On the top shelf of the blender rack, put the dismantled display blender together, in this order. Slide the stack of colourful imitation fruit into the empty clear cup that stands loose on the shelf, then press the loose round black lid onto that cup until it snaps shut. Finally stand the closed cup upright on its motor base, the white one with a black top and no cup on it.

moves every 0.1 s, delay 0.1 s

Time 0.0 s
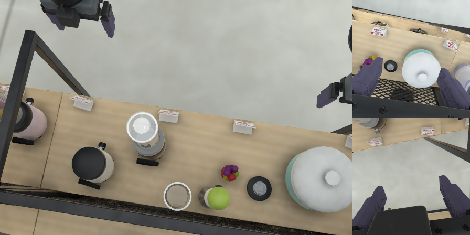C577 R456663336500600500401500515094e485608406 L595681299500600499599500485094e615621372

hold
B501496500
B503487500
B507474500
B510461500
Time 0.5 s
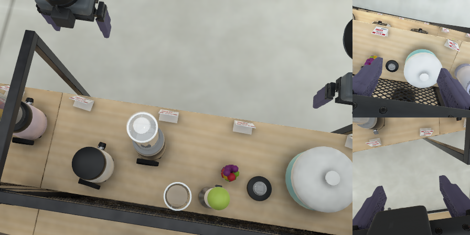C577 R452664336500600500401500515094e482608406 L592681299500600499599500485094e613621372

B513451499
B514445499
B515442500
B515442500
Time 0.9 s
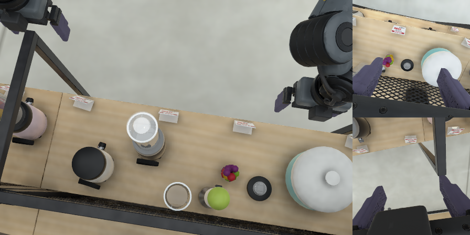C577 R429663333500600500401500515094e461608404 L568681296500600499599500485094e592621370

B514445500
B512452500
B510461500
B507472500
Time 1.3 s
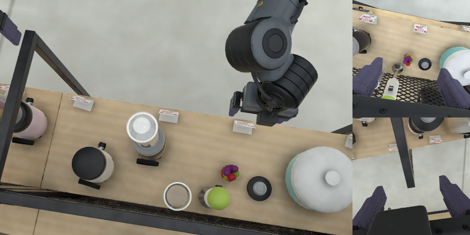C577 R405663331500600500401500515094e436608401 L544681294500600499599500485094e566621367

B504485500
hold
hold
hold
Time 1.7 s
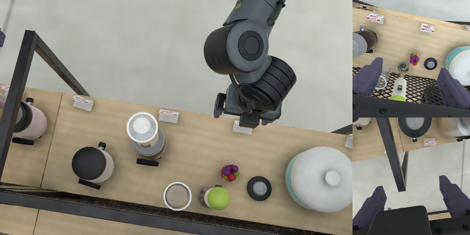C577 R399663330500600500401500515094e428608400 L538681293500600499599500485094e558621366

hold
hold
L501503495499511500480
L503508491499524499500
L503512489500531498500
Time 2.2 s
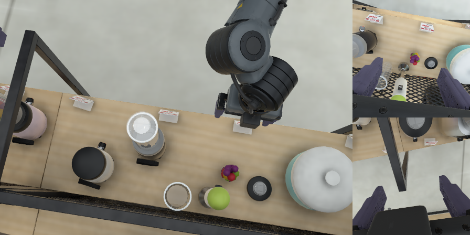C577 R399663330500600500401500515094e428608400 L539682292500600499598500478094e559621366

L502514488500535497500
L503516488499537497500
L503518489498537498500
L502518490498537499500
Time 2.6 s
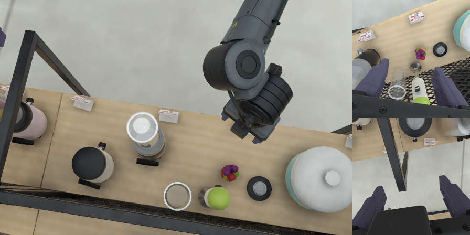C577 R399663330500600500401500515094e428608400 L540688287503600498573496432074e556626363

L502518491497537499500
L502519490496537498500
L501519490496536498500e518508495
L501518490495536498500e522512492
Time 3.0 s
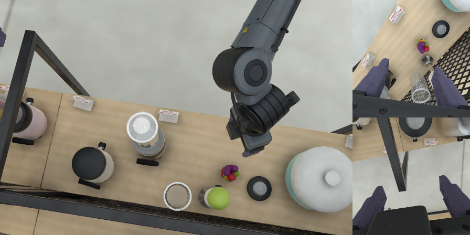C577 R399664330500600500401500515094e428608400 L541696283503600492524492403074e563626363

L502519489494536498500e525514492
L502519489493536497500e525514494
L502520490492536496500e526516494
L502520489491536495500e527516495
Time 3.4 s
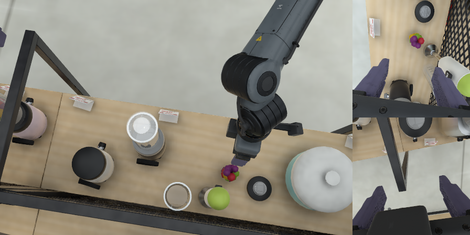C577 R399664330500600500401500515094e428608400 L542705278500599483469484406074e573632359

L501520489491536495500e526517496
L501520488490535494500e524517497
L501521488488534493500e525517499
L501520489487534492500e524516500
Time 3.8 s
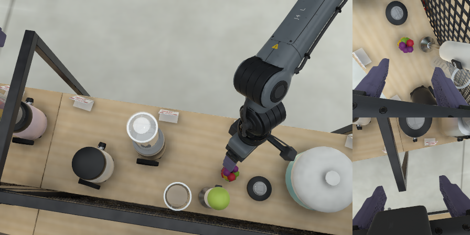C577 R399664330500600500401500515094e428608400 L542714273495596471423478440074e584639357

L501520489486533490500
L501522489485531488500
L501522490484529487500e518516500
L500520493486525488500e520521500
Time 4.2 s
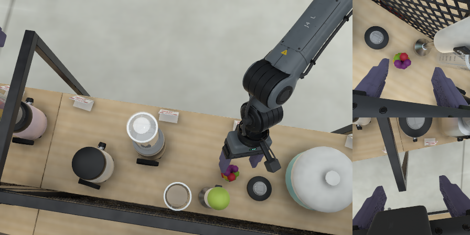C577 R399663330500600500401500515094e428608401 L543723268491589455402485489074e592644358

L501516496489519490500e515516501
L500508498494510495500e508508501
hold
L499500500499500500500
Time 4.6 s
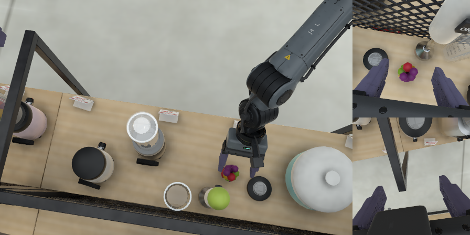C577 R399664330500600500401500515094e428608401 L543730266489582444402500519074e598651358

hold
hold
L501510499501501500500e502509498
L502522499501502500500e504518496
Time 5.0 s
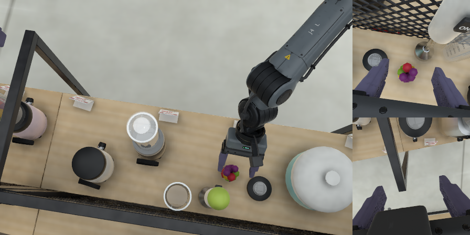C577 R399663330500600500401500515094e428608400 L543730266489582443402500519074e598651358

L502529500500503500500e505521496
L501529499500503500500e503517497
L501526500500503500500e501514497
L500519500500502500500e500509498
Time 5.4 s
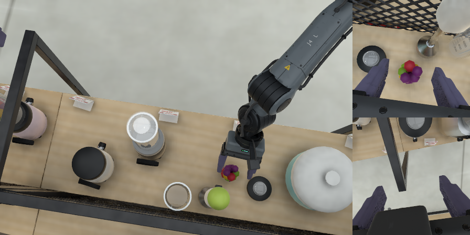C577 R399664330500600500401500515094e428608400 L543741266487582445403500523074e600659356

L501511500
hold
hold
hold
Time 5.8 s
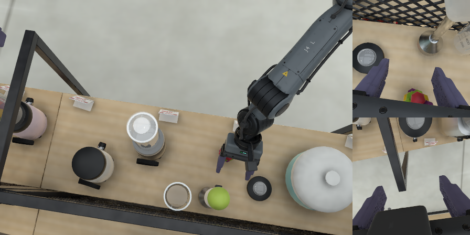C577 R399663330500600500401500515094e428608400 L544747266486582445403500525074e600662356

hold
hold
L500484501
L499467503
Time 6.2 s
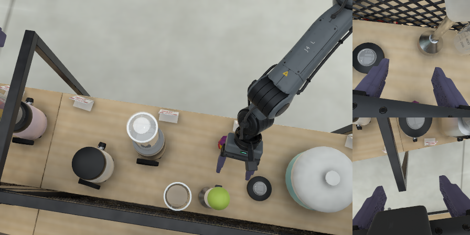C577 R399664330500600500401500515094e428608400 L544746266486582445403500525074e600662356

L498457508
L498458518
L497473531500500500500e516483515
L495491541e518490515
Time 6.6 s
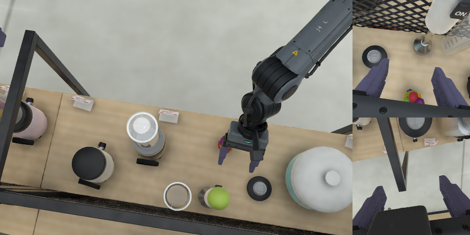C577 R399663330500600500401500515094e428608400 L543728272486582444403500525074e603654360

L495503541e516497512
L496507531e512501508
L498506517e506500504
hold
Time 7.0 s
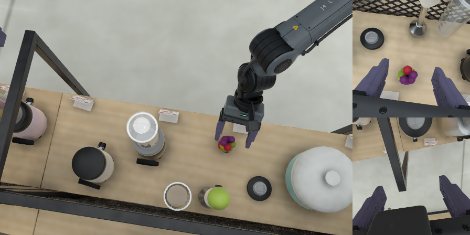C577 R399664330500600500401500515094e428608401 L541729287486582444403500525074e610652365

hold
hold
L500512500500501500500
L500524500500503500500
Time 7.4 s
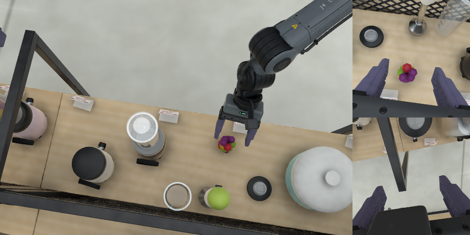C577 R399663330500600500401500515094e428608400 L541730287486582444403500525074e610652365

L501530501500503500500
L501530500500503501500
L501526500
L501520500500502500500
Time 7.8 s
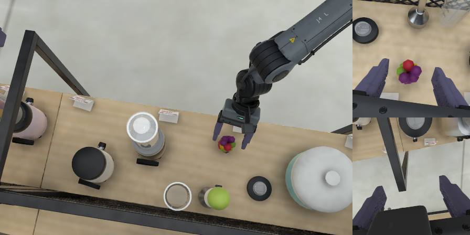C577 R399664330500600500401500515094e428608400 L541743288483582445404500529074e611658364

L500510500
hold
L500500500
hold
L500500500500500500460
L500500500500500500460
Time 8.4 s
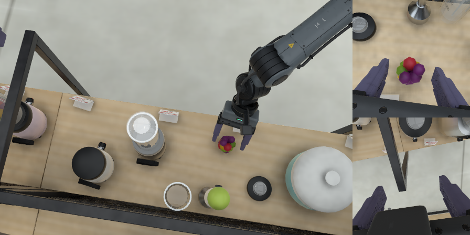C577 R399664330500600500401500515094e428608400 L541747288482582446405500530074e611661363

L500500500500500500460
hold
L500500500500500500460
L500500500500500500460
L500500500500500500490
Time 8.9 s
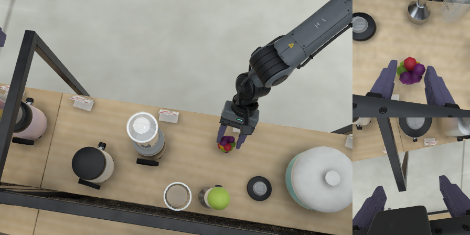C577 R399663330500600500401500515094e428608400 L541747288482582446405500530048e611661363

L500500500500500500490
L500497500500500500490
L499485499500499500500
L497472497500498500500e497484502
L492462494500498500500e491479500
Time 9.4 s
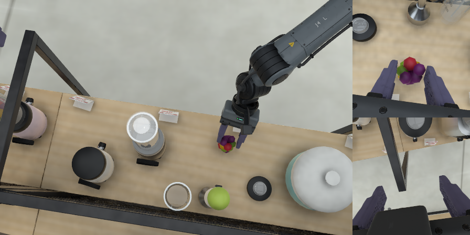C577 R399664330500600500401500515094e428608400 L541744288483582445405500530047e611660364

L486457490500497500500e485478497
L481458487500497500500e477478493
L476460485500497499500
L473463483500497499500
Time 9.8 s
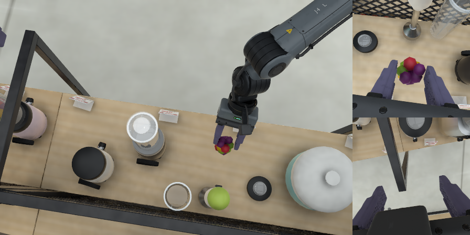C577 R399663330500600500401500515094e428608400 L535726283485582445403499526047e605650362

L472466480500497500500
L471469476500497500500
L470472474499497500500
L470476471499498500500
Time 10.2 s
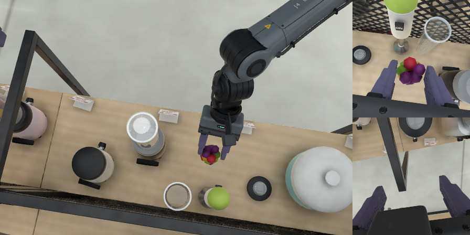C577 R399664330500600500401500515094e428608400 L523711274488582444402500522047e590643357

L471481468500498500500
L471487465500497500500
L473493463499497500500
L480502468499497500500
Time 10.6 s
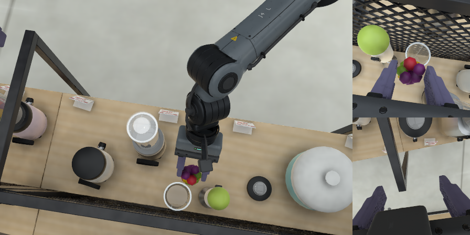C577 R399664330500600500401500515094e428608400 L510702260490582444402500518047e568642353

L488507476
L495506487
hold
hold
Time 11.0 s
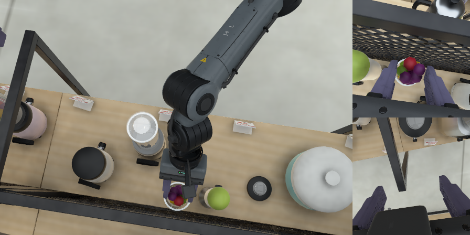C577 R399663330500600500401500515094e428608400 L504704250491582444401500515047e551648351

hold
L500504499
L499508499
L499512500
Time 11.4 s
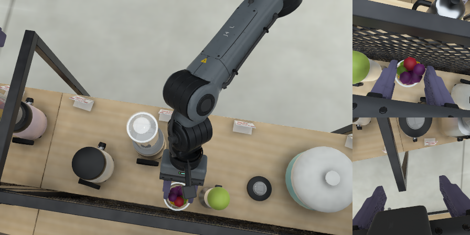C577 R399663330500600500401500515094e428608400 L504704249491582443401500515047e551648351

L500515500
L500519499
L500523499
L500526500
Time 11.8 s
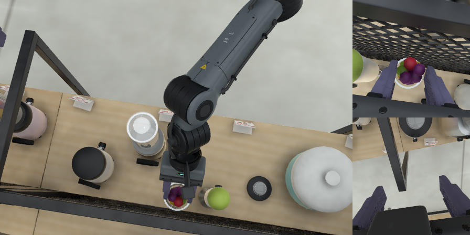C577 R399664330500600500401500515094e428608400 L504711249491582443401500515047e552652350

L500526500
L500522500
L500515500
L500508500
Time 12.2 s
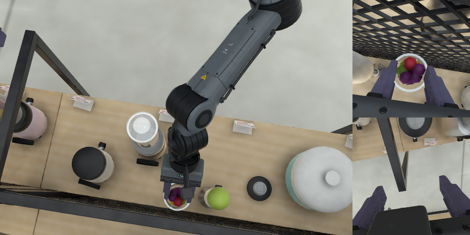C577 R399664330500600500401500515094e428608400 L504722249491582443401500515047e554657348

hold
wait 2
L500500500500500500539
hold
hold
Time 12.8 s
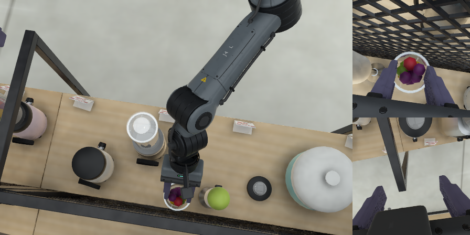C577 R399664330500600500401500515094e428608400 L504724249491582443401500515047e554658348

hold
hold
hold
hold
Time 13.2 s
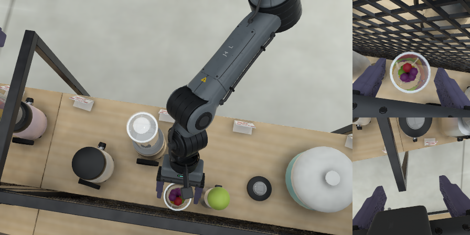C577 R399664330500600500401500515094e428608400 L504724249491582443401500515086e554658348

hold
L500495501
L500487503
L503479509e509481504
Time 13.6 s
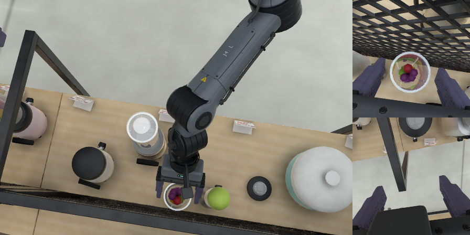C577 R399664330500600500401500515094e428608400 L504724249491582443401500515086e554657348

L507473520
L514472529
L522476535
L531484535501497500500
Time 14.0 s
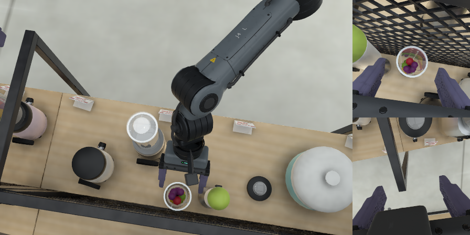C577 R399663330500600500401500515094e428608400 L507713257491582443401500515086e564647350

L540493530501493500500
L546504520501490500500
L548514510502489500500
L547522501502489500500e524508504
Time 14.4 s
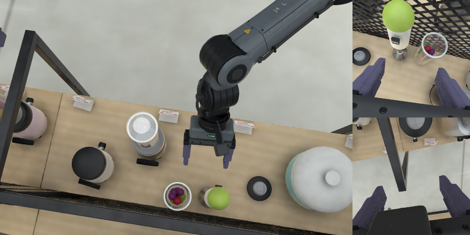C577 R399664330500600500401500515094e428608400 L523709270496582443400500506086e583643355

L545527495502489500500e518511502
L542531490502489500500e512515498
L540534487501488500500e508517496
L537536485501489500500
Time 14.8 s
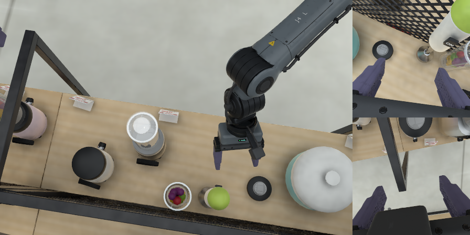C577 R399663330500600500401500515094e428608400 L543721269506584445401500489086e592648356

L535537483501489500500
L532536481501490500500
L529535480501491500500
L524531481500492500500
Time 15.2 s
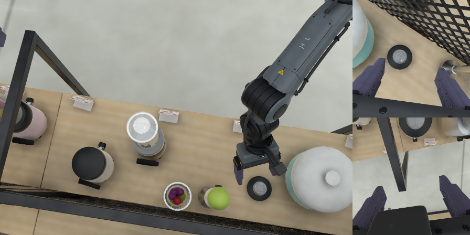C577 R399664330500600500401500515094e428608400 L559737262514585449404500473086e592657353

L517523484500494500500
L509514489500497500500
L503506495
hold
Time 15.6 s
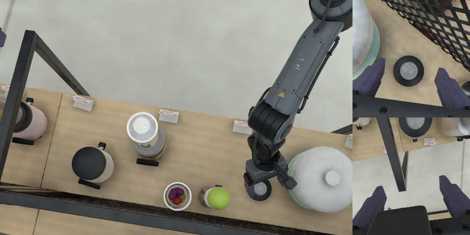C577 R399663330500600500401500515094e428608400 L567747255519585451407500464086e588665350

hold
L500499499
hold
hold
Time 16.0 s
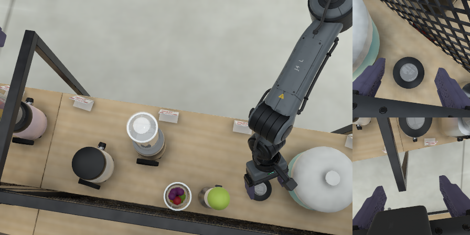C577 R399664330500600500401500515094e428608400 L567748254519585451407500464086e588665350

L500511500
L500522500
L499528500
L499528499500499499500e496522498
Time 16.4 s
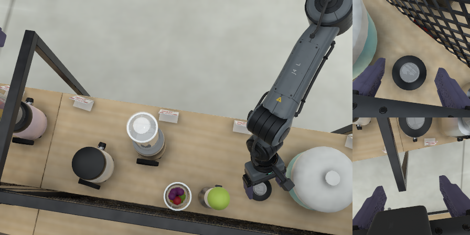C577 R399664330500600500401500515094e428608400 L567754254519585451407500464086e587668350

L500524500e496518498
L501517500500500500500
L500508499
hold
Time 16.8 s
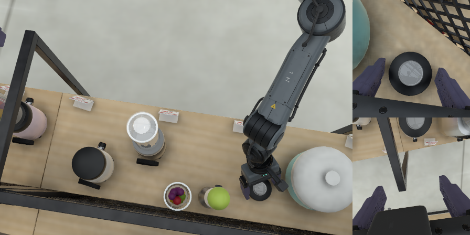C577 R399663330500600500401500515094e428608400 L567763254520585451407500463086e585675349

L500500500
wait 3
L500500500500500500460
L500500500500500500460
L500500500500500500460
hold
hold
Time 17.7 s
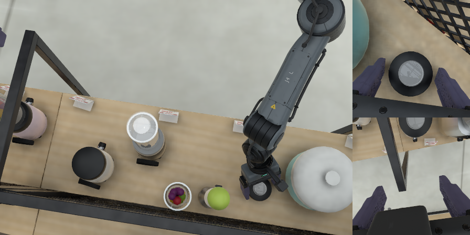C577 R399663330500600500401500515094e428608400 L567763254520585451407500463086e585675348

L500500500500500500460
L500500500500500500490
L500500500500500500490
L498493503500501500490
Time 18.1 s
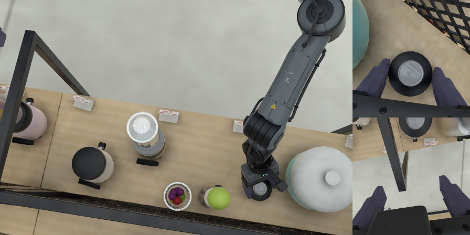C577 R399664330500600500401500515094e428608400 L567763254520585451407500463072e585675348

L494480509500504500500
L489469515500506500500
L481466522500507500500
L473467526500508500500
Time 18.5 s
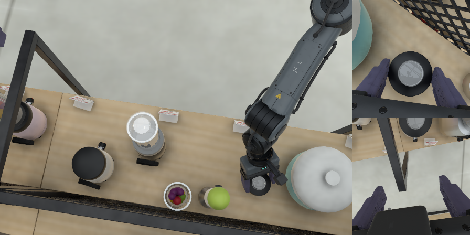C577 R399663330500600500401500515094e428608400 L564754259516585449405500470072e590669350

L469467525501508500500
L467467522501508500500
L464467519500508500500e495479503
L462468516500508500500e489479501
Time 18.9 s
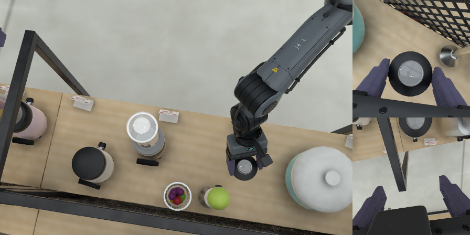C577 R399664330500600500401500515094e428608400 L550739269510585448402500482072e595660354

L460468511501509500500
L458469504501509500500
L457472499500508500500
L457475491500508500500
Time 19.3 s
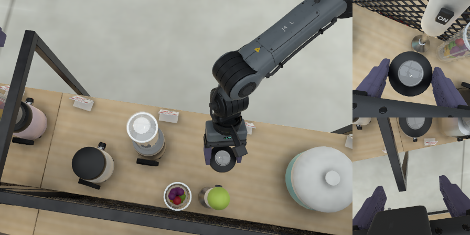C577 R399664330500600500401500515094e428608400 L531725273503585447400500495072e588652353

L457478484500508500500
L458482476500508500500
L461488469500508500500
L467496468499508501500
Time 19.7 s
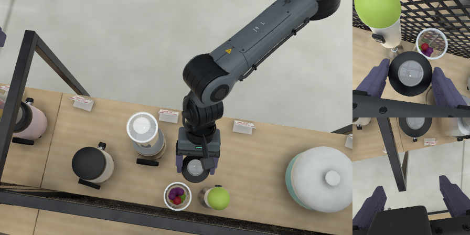C577 R399664330500600500401500515094e428608400 L513716264497585448400501507072e572649350

L477503472499506501500
L488506481499504500500
L495503491
hold
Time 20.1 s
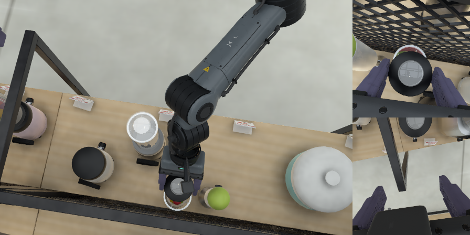C577 R399663330500600500401500515094e428608400 L504717254492585448401500515072e555654349

hold
hold
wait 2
L501500500
hold
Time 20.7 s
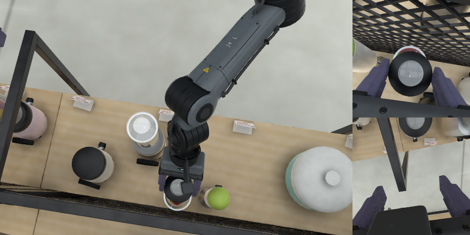C577 R399664330500600500401500515094e428608400 L504717254492585447401500515072e555654349

hold
hold
L499504491
L497509483
L497514487
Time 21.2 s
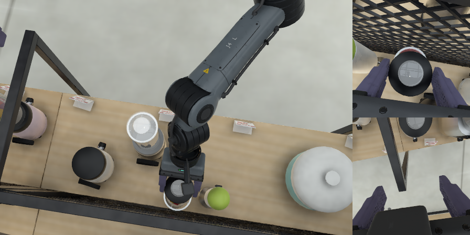C577 R399664330500600500401500515094e428608400 L504718252492585447401500515072e553655348

L499515493
L501513497
L499509499
L500507500
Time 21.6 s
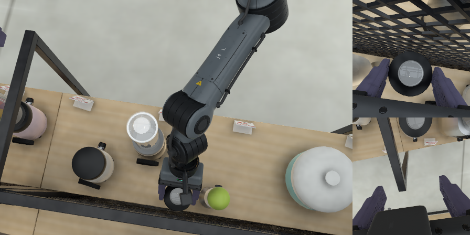C577 R399664330500600500401500515094e428608400 L504724248492585448401500515072e548660348

L500509501
L500512502
L500514502
hold
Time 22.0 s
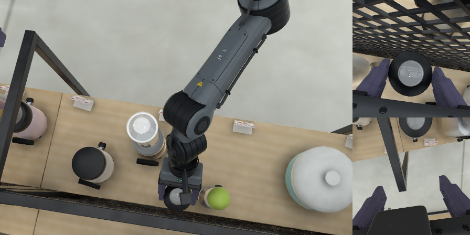C577 R399663330500600500401500515094e428608400 L504725248492584447401500515072e549660348

hold
L500508501
L500503501
L500499500
